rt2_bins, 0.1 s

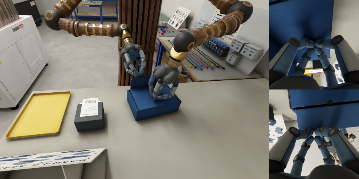R 574 -80 176, 83 24 -50, 21 70 68, 11, tips 0 -16 179, 17 -1 179, 1 14 178, -13 -1 177. L 673 4 100, 8 -27 -96, 69 71 -14, 10, tips 0 17 174, 12 1 175, -2 -13 176, -10 3 177. Base. Camera 1145 -182 549, -76 12 -64, 10 99 6

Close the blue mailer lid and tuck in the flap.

0 128 128 128 128 128 128 235 128 128 128 128 128 128 129 128 127 128 128 128 128 128 128 128 128 128 255 128 122 124 118 128 121 128 138 120 136 128 121 128 128 128
